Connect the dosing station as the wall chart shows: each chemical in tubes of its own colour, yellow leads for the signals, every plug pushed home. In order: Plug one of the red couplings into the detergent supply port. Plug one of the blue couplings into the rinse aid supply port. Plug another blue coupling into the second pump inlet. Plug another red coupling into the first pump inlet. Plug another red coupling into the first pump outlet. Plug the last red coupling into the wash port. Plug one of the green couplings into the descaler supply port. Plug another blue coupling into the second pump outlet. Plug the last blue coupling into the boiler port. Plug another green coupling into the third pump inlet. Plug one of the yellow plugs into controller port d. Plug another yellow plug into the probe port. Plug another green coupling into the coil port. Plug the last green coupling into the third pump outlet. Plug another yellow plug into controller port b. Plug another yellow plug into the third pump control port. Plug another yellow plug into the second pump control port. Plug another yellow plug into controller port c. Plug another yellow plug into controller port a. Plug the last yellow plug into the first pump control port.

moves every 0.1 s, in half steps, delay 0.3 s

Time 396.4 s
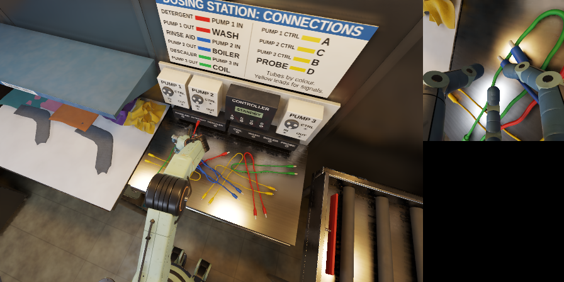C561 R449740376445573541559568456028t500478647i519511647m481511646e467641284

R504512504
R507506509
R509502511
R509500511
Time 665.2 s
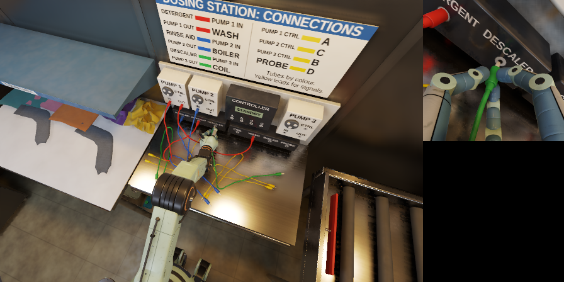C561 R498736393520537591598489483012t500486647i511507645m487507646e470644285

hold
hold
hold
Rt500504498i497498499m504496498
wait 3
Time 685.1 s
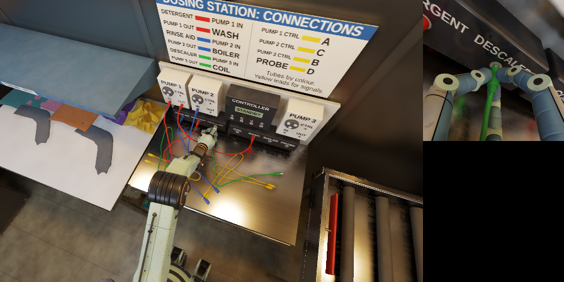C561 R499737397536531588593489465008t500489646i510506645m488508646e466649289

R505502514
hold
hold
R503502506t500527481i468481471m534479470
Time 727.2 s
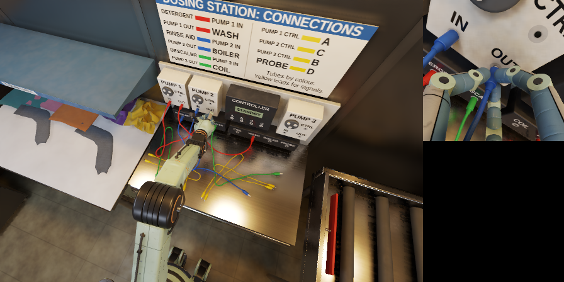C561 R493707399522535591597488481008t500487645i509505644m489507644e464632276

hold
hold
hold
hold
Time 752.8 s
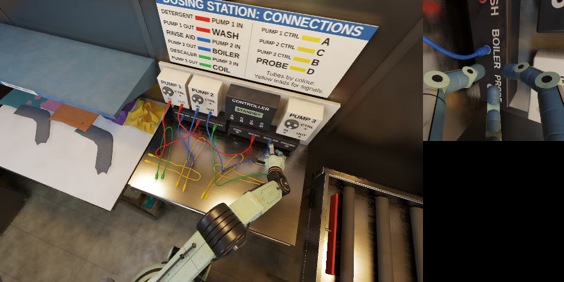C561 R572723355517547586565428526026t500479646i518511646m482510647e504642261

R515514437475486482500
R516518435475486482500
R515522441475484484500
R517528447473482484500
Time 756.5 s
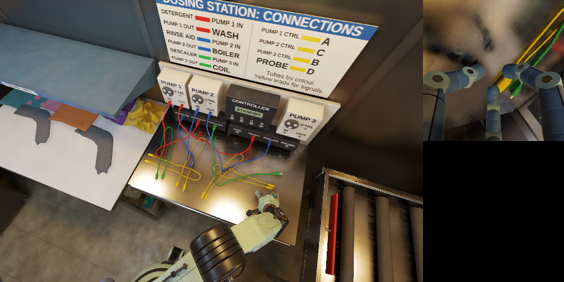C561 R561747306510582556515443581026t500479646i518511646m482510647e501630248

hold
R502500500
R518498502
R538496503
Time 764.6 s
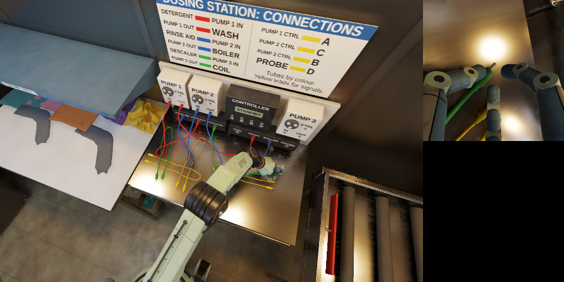C561 R579746337571571496531464412023t500481646i517510647m483509647e493654280

R500506500
hold
R500502498
hold
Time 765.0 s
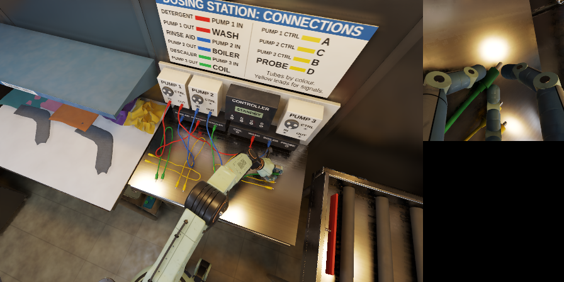C561 R579748337571571497531465412023t500481646i517510647m483509647e493654281

Rt500499501
Rt500503501i495498500m504498500
Rt500504501i495497500
R500504498t500505500i495497500m505498500
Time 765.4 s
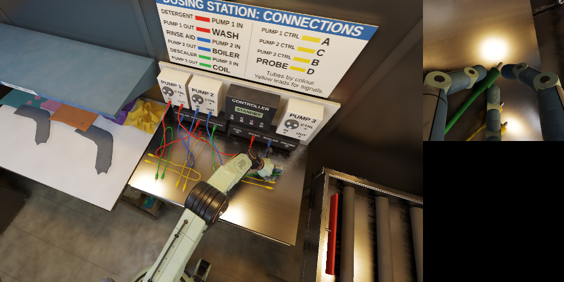C561 R579749337571571497531465412022t500481646i517510647m483510647e493654280

R500506498t500502499i497498498m503498498
Rt500504497i494496496m507495495
R500506500t500504497i494496496m508493495
R500506500t500505498i495497497
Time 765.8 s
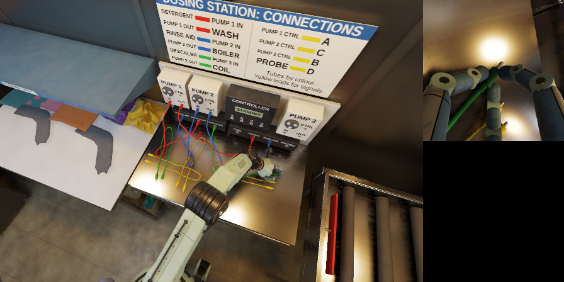C561 R579749337571571497531465412015t500485647i513507647m486509647e493654280

hold
hold
R500492496500502500500m506492496
R499478492502504500500
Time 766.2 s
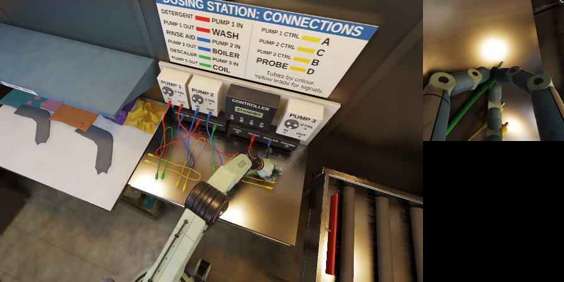C561 R579749337571571498531465412010t500486646i509505644m488509646e493655281

R492468481502510500500i499500500m505493497
R482470470500516500500t500504499i502502502m503494498
R477484466498518500500t500504498
R477500466498518500500i501501501m504493497
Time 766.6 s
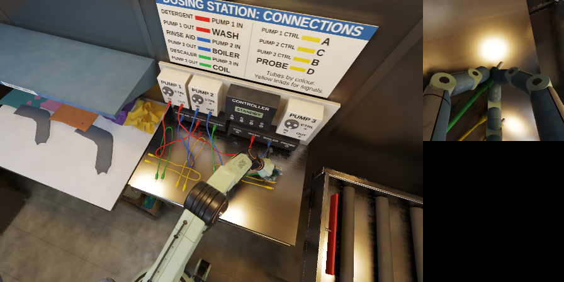C561 R579746335571571496529466411009t500485646i507504643m488508646e493653280

R482512474498514502500m503495498
R491512487498510502500t500503498i501500500m502496498
R495508494
R498504500
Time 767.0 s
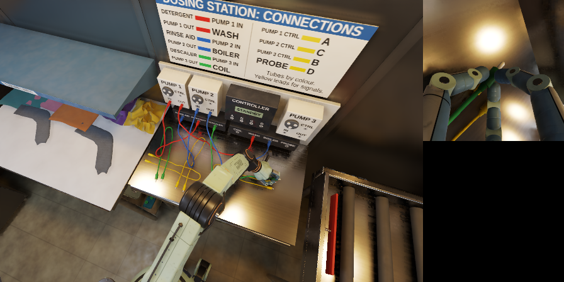C561 R574744328570571487518466408011t500485646i508505645m487508646e490648278

hold
hold
R498504500499500492500t500503499m502497499
R496506500496500482500t500501500m501499500
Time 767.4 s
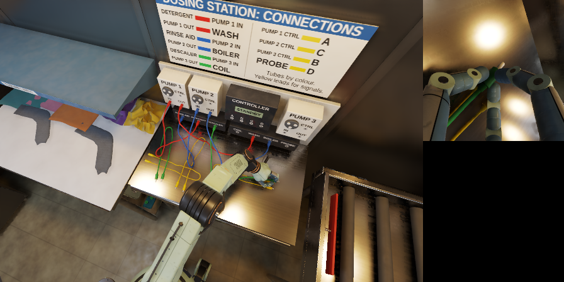C561 R573745327569571484515465407011t500485646i509505645m487508646e490649279

R496508500494500477500m501500500
R498508500494500477500m500499500
R498510500496500476500t500501500
R498510500496500476500
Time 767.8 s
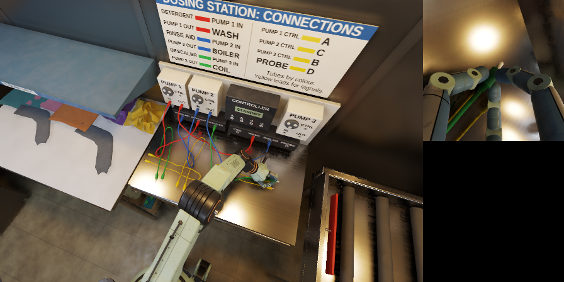C561 R572746327575564483512462408012t500485646i509505645m487509646e489650280

R498508500496500480500i499500500
R498508500497500486500t500501499
R500506500499500492500m498497500
Ri498499499m497496500
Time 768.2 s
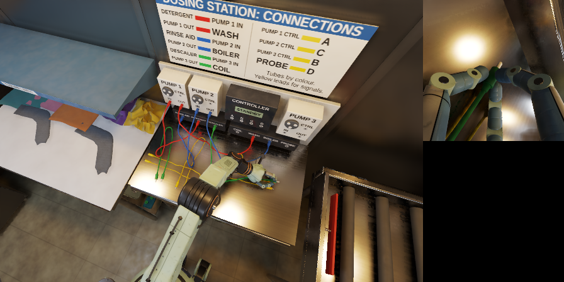C561 R572747327584550481505457410012t500484647i510505645m489510646e488655284

Rt500502499m496496500
Rt500503499m495496501
Rt500502499i500501500m497496500
Rt500504498i498499499m501495499
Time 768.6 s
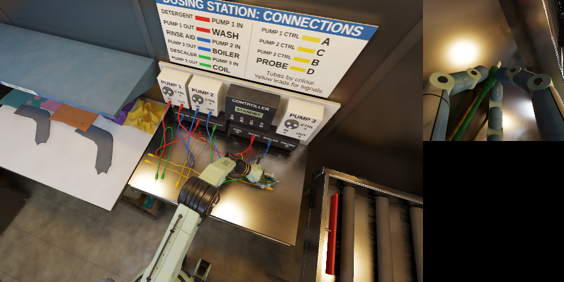C561 R572747327587546480503456410012t500484646i510505645m490510645e487657286

R502506498i497498499m502495498
Rt500505498i496498498m503495498
Ri495498498m503494498
Rt500506497i494498497
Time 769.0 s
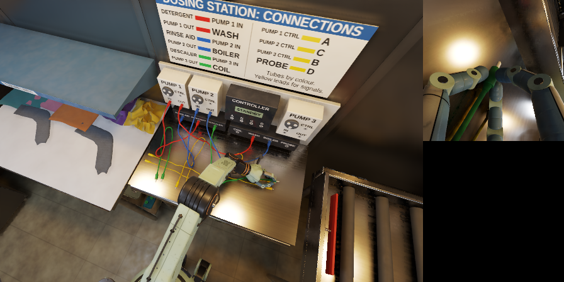C561 R572747327587546480503456410011t500484646i510505645m490509645e487657286

hold
Rm503494497
hold
R502504498500502500500
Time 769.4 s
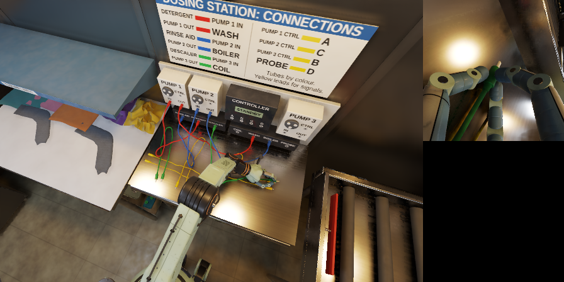C561 R572747327587545480503456410010t500484646i510505645m491509645e487657286

R504502498500514502500
R504500498502526504500
R504500500501532506500
R502500502501530506500
R500502502502518504500t500504499i496498499m504495498
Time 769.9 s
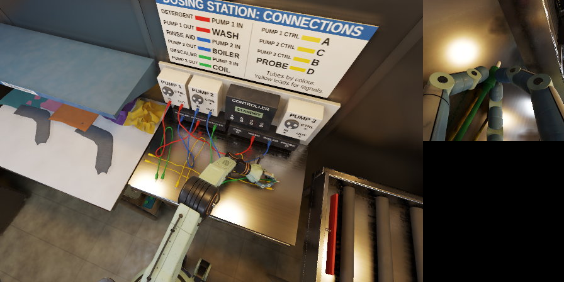C561 R572747327586546477499456410010t500485646i509505645m491509645e488659286

Rt500505498i495498498m504495497
Ri494497497m505494497
hold
Ri495498497m504495497
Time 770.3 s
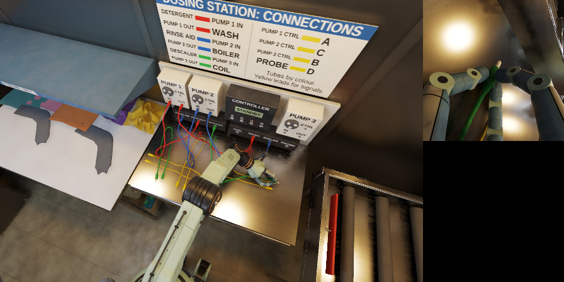C561 R572747327578549461483457411010t500484646i509505645m490509645e489666289

Rt500502499i498499499m502498499
Rt500499500i500501500m499500500
R500504498
hold
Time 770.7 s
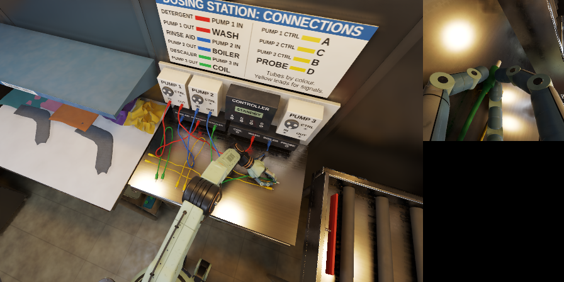C561 R572747326578549461483457411010t500484646i510505645m490509645e489666289

R502504498t500501500i499500500m500499500
R502504500
R502504500
Rm501499500
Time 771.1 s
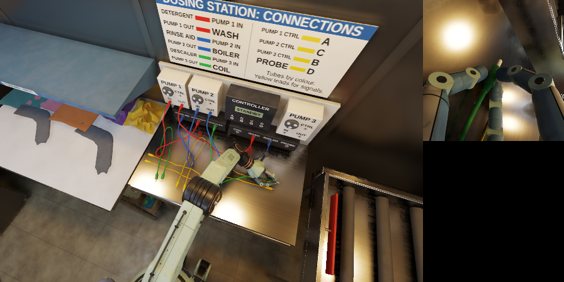C561 R572748326578549461483457411013t500483646i511506645m489510646e489666289

R502504498i497499499
Rt500501499
Ri496499499m500499499
Rt500503499i498500499m500495499
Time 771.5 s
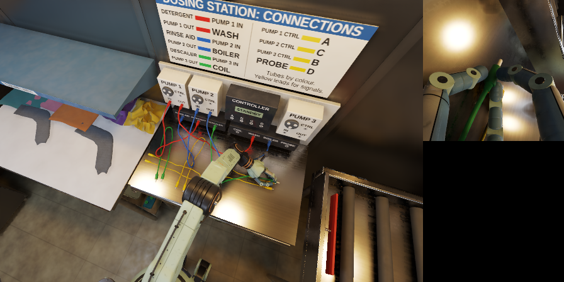C561 R572748326578549461483457411013t500483647i512506645m490510646e489666289

Rt500506498i494498497m504493497
Ri493497497m505493497
Rt500506498
Rm505494497
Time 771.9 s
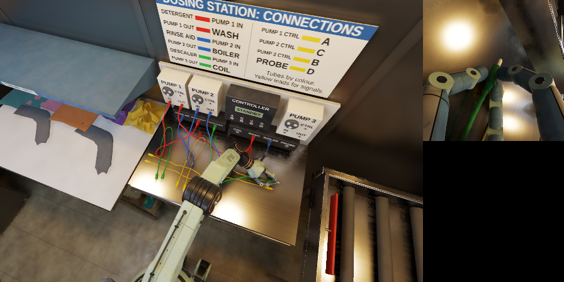C561 R572748326578549461483457411013t500484646i512506645m490510645e489666289

Rm505495497
hold
hold
R502492498502500500500
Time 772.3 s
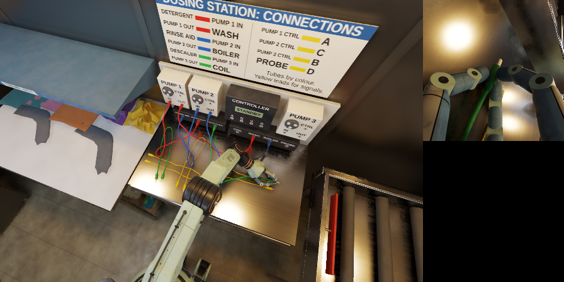C561 R572748326578549461483457411012t500485646i512506645m491509645e489666289

R502482498
R504466500504500498500t500504498i495497498m504496498
R504458502504498498500t500503498i497498498m503497498
R504456504508488501500m504497498
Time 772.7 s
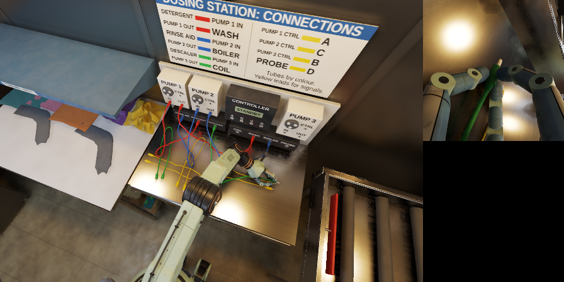C561 R572747326578549461483457411011t500485646i511506645m491509645e489666289

R504460504512478505500
R502462504515474509500
R501464506517472510500t500505498i495498498m505497497
R505464508519472510500t500506498i495497498m506496497
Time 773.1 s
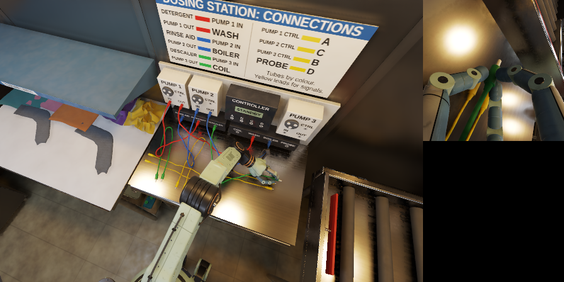C561 R573739327580550466486461409012t500484646i511506645m490509646e488658286

R507466511519474510500t500505498i496497498m505497497
R507466511519474510500t500505498i495497498m506496497
R507464513521474510500t500503498i497498498m504497498
R507466515521474510500t500504498i496498498m505497498
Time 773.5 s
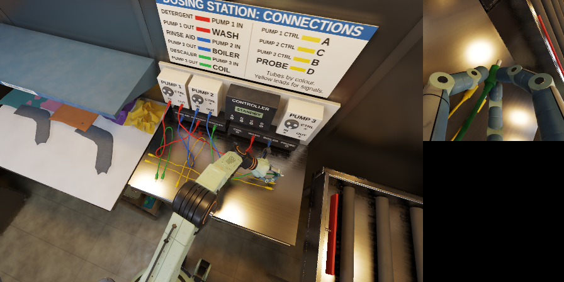C561 R574731329581558490508473404011t500484646i511506645m490509645e486642277

R509470517521474510500t500505498i495497498m505496497
R508470519523474510500t500504498i497498498m505497497
R508474519521476512500t500505498i497497498m504496497
R508476519521474512500t500506498i496497498m505496498
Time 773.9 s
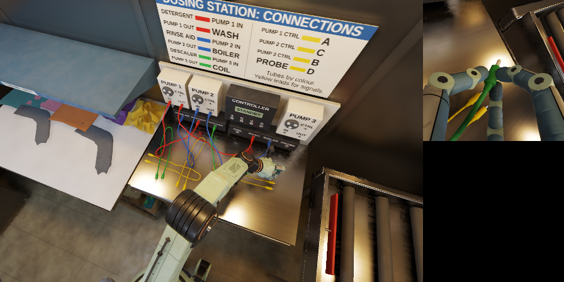C561 R575724333576563514528488405011t500484646i511505645m491509646e485633268

R508476523521474510500m504496498
R508478523519472510500
R508480523517472510500
R510480523519472510500
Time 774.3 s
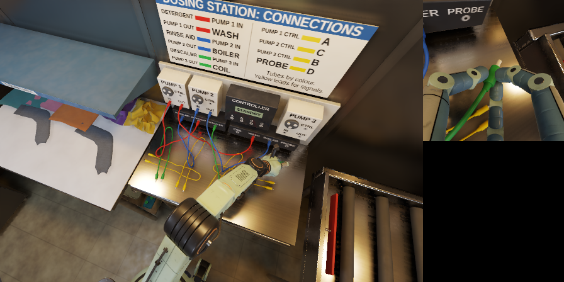C561 R577718338566564539546507411010t500485646i510505644m492509645e487628261

R510482523521472508500
R510486523519472508500
R510488525517470508500t500506497i498498499m504494497
R508492525517470508500
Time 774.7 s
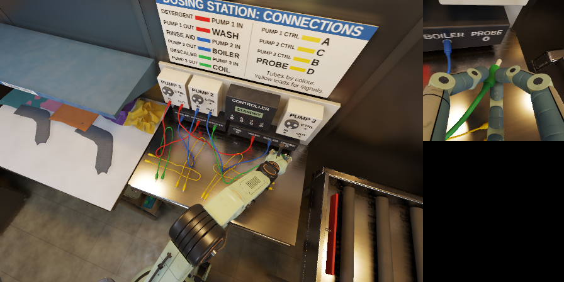C561 R578713344551562560562522425009t500485646i509505645m492510645e491628257

R508492525517470508500
R508492523516470505500
R508494521516468505500
R508498523514470503500t500504498i499499500m503495498
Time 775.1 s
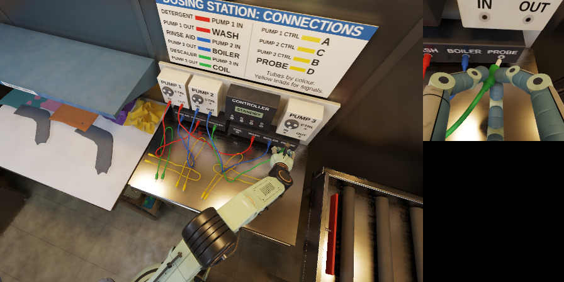C561 R579710349533555577575535443009t500485646i509504644m492509645e498632256

R510500521514472501500t500505498i498499499m504494497
R506498521512476501500t500506497i498498499
R506498523508482499500
R508498525506488497500
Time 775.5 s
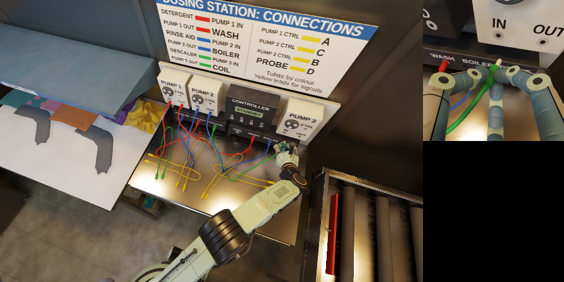C561 R580709355512547587584543466009t500485646i509504644m492509645e507641257

R508500523506494497500
R505502514
hold
R500500500t500504499i502501501m502494498
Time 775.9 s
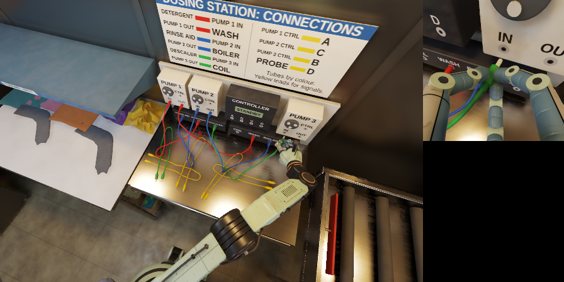C561 R581708360500541591588543481008t500485646i509504644m492509645e513651259

R500498498500500498500
Rt500504498
R500500500i500501500m502494498
hold
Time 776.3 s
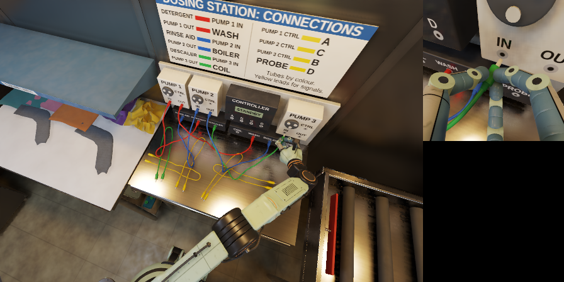C561 R581708362499540592588543482009t500485646i509503644m492509646e514653260

hold
hold
hold
hold
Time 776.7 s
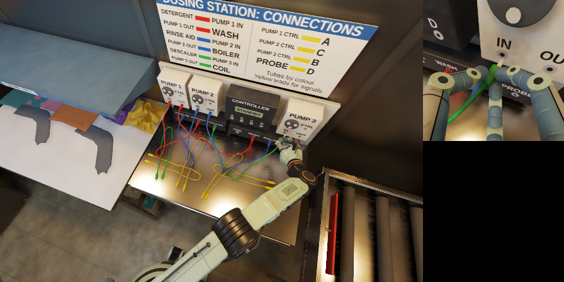C561 R581708362500540592589542482010t500484646i510505645m491508646e513652260

Rt500504498i501499500m502496498
Ri501500501m501496499
hold
Rt500503499m501496498
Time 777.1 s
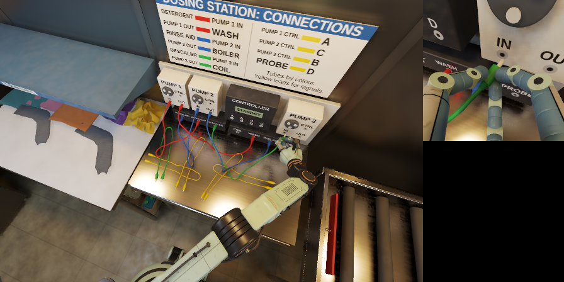C561 R581708362500540592589542482010t500484646i510505645m491508646e513652260

Ri497500499m501498499
Rt500501500m501499499
Rt500497502i501502501m497502502
Rt500501500i498499499m501500500
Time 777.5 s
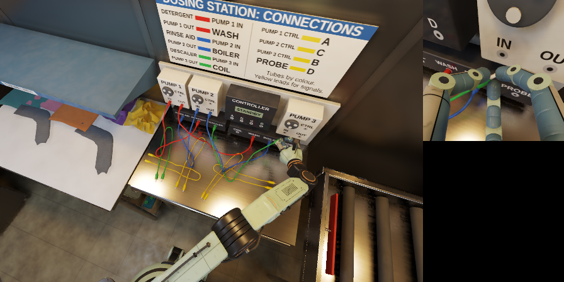C561 R581708362499540592589542482008t500487645i511505646m491505645e513652260

Rt500503499i495497498m504498499
Rt500494501i508504501m492505502
R500502498494504501500t500492501m490505502
R498502496488508501500
